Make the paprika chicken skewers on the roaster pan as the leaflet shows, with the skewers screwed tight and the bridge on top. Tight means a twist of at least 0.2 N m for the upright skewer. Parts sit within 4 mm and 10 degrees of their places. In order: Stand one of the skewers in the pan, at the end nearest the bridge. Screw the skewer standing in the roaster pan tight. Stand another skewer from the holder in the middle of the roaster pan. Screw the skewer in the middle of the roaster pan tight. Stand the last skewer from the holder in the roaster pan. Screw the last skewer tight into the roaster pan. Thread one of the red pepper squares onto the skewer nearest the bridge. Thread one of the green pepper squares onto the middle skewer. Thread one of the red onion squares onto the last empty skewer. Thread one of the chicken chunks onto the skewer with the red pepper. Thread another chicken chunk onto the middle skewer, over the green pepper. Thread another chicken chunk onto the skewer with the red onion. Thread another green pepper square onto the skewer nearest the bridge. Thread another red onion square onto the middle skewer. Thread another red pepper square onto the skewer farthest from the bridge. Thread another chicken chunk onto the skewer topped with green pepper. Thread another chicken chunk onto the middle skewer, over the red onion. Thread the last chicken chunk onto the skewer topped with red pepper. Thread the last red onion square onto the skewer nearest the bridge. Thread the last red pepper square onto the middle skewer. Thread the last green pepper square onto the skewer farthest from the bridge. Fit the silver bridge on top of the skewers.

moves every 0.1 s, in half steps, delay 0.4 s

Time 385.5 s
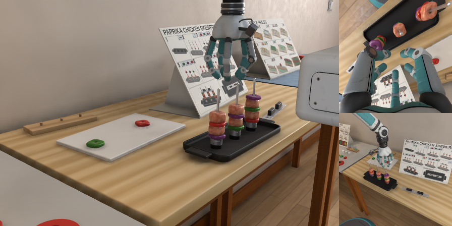C517 R537547483501600500419501559047t500469647i529491647m518525647r481525647l470491647e570414417

R403540509499496502500
R402538510501494503500
R404538511501494503500
R416534509501494503500
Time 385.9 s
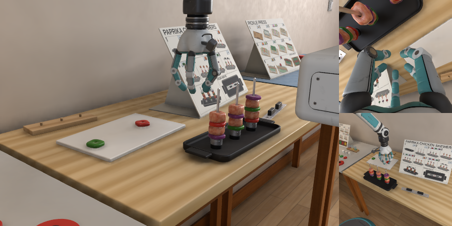C517 R516556485501600500420500561047t500469647i529491647m518525647r481525647l470491647e558423424

R429528508502494501500
R451518505
R471510502499498502500
R489504500
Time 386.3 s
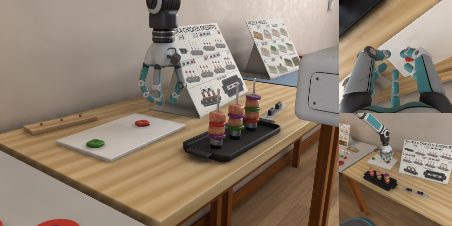C517 R494565488500600500418501558047t500469647i529491647m518525647r481525647l470491647e545436429

hold
R502498501
hold
hold
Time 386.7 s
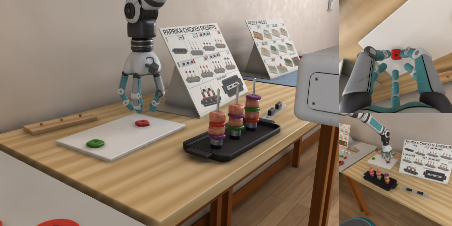C517 R482570489501600500417501555047t500469647i529491647m518525647r481525647l470491647e538444431

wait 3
R504498501
hold
hold
R503498499
hold
